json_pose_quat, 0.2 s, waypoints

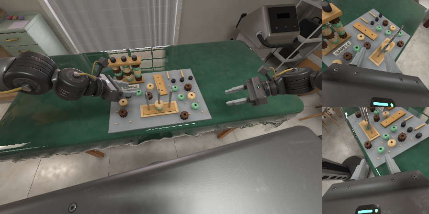R 357 -391 174, 33 69 -65, 90 -43 1, 54. L 482 34 208, 33 -69 -64, -90 -43 -1, 54. Camera 118 -17 599, 52 -13 -84, -24 -97 0
{"right": {"position": [0.357, -0.391, 0.174], "rotation": [0.223, -0.766, -0.486, -0.357], "gripper": 0.054}, "left": {"position": [0.482, 0.034, 0.208], "rotation": [0.223, 0.766, -0.485, 0.358], "gripper": 0.054}}

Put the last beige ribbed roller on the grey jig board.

{"right": {"rotation": [0.224, -0.767, -0.482, -0.360]}, "left": {"position": [0.480, -0.017, 0.238], "rotation": [0.181, 0.818, -0.392, 0.381]}}
